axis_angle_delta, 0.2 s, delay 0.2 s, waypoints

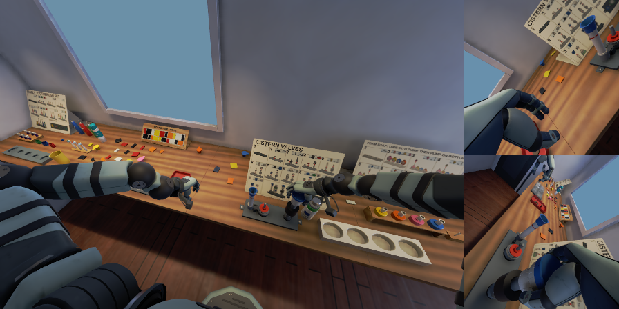R 519 -140 183, 0 0 -100, 35 94 0, 48, tips 13 9 105, 18 70 105, 3 70 105, -11 70 102. L 419 274 193, 0 1 -100, -100 8 0, 28, tips 13 -19 105, 20 -59 105, 5 -60 105, -8 -34 55. Base. Head 16 44. Camera 133 23 753, 69 20 -70, 28 -96 0

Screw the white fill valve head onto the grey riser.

right position: 0.0 0.0 0.0; rotation: 0.00 0.01 1.00 48.3; gripper: 4.7; thumb: 0.0 -0.1 0.0; index: 0.0 -0.4 0.0; middle: 0.0 -0.4 0.0; ring: 0.0 -0.4 0.0
left position: 0.0 0.1 0.0; gripper: 2.8; thumb: 0.0 0.0 0.0; index: 0.0 0.0 0.0; middle: 0.0 -0.1 0.0; ring: 0.0 0.0 0.0
base: 0.0 -0.1 0.0
